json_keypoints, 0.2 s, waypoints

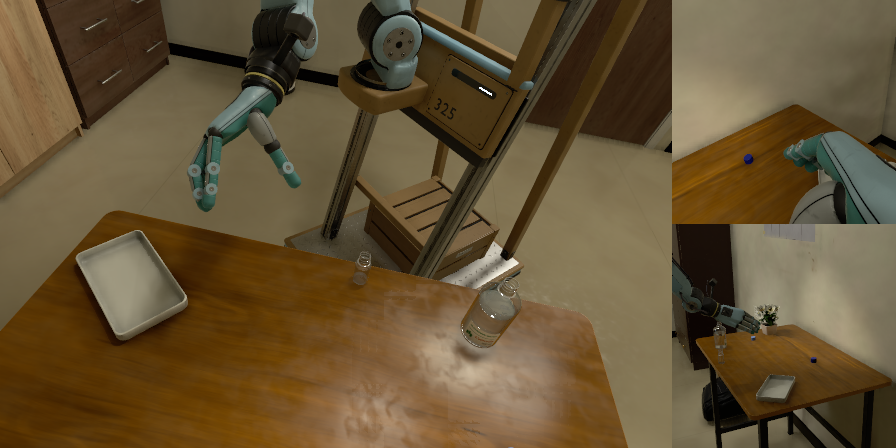R 719 254 223, 8 73 -68, 100 -7 4, 96, tips 15 -12 123, 21 106 124, 4 106 125, -13 107 122, -28 104 102. Camera 880 635 576, -45 -55 -71, -83 55 10
{"arm": {"points": [709.5, 166.2, 303.6, 660.9, 258.4, 220.4, 776.5, 250.2, 224.7], "thumb": [14.9, -12.0, 123.1], "index": [21.1, 105.7, 124.2], "middle": [3.9, 106.3, 125.3], "ring": [-12.5, 106.7, 121.6], "little": [-28.2, 104.4, 102.2]}}

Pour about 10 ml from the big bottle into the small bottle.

{"arm": {"points": [683.5, 205.3, 280.9, 632.8, 303.4, 206.2, 748.4, 294.0, 205.5]}}
